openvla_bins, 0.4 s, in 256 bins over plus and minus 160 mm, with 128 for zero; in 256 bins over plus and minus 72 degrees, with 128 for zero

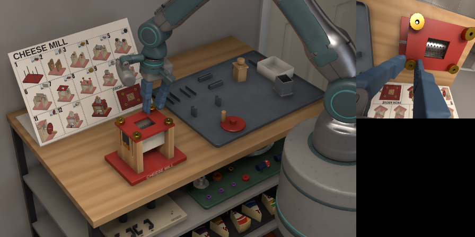R -89 -32 1758, -11 83 54, -86 20 -47, 24. Base. Camera 1165, 1 -81 -59

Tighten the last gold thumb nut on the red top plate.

127 127 130 128 145 140 0 128 128 128
